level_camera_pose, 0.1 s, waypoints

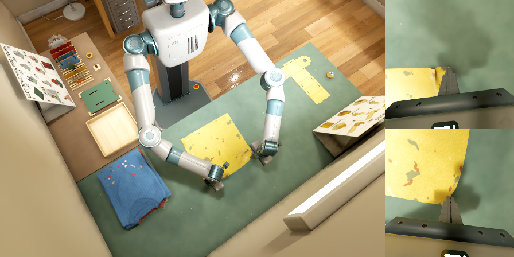R 110 1439 227, 0 100 0, 54 0 -84, 2. L 356 1439 373, -6 99 9, 54 10 -83, 0. Base. Camera 1452, 1 94 35, 100 -1 0
R528860307500600500554500416002 L589860343494599509554510417000 B500500500

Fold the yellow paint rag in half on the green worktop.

R528860307500600500554500416000 L589860344493599510554512417004
